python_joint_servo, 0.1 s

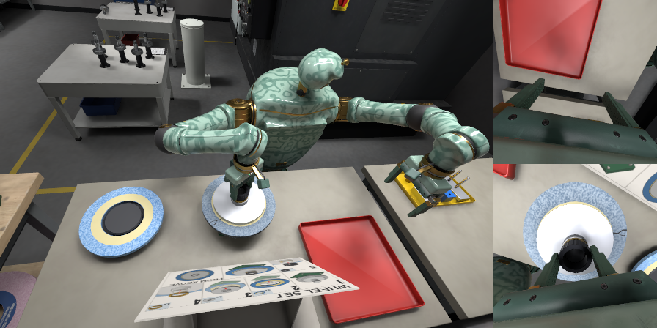R joints 116 59 -71 113 -135 149 142, 461 -291 164, 0 0 -100, 55 -83 0, 57. L joints 135 23 -97 65 -115 134 81, 595 166 230, -2 -1 -100, -100 6 2, 110. Torso joints 184. Base. Camera 848 -419 731, -64 22 -74, 21 97 10
right.servo_j([2.030, 1.038, -1.243, 1.967, -2.354, 2.608, 2.487])
right.gripper.move(0.057)
left.servo_j([2.361, 0.406, -1.697, 1.142, -2.010, 2.334, 1.409])
left.gripper.move(0.110)
torso.move(0.184)
base.move(0.000, 0.000, 0.000)

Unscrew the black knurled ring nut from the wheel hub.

right.servo_j([2.101, 1.049, -1.332, 1.964, -2.270, 2.529, 2.028])
right.gripper.move(0.047)
left.servo_j([2.361, 0.404, -1.697, 1.141, -2.011, 2.334, 1.409])
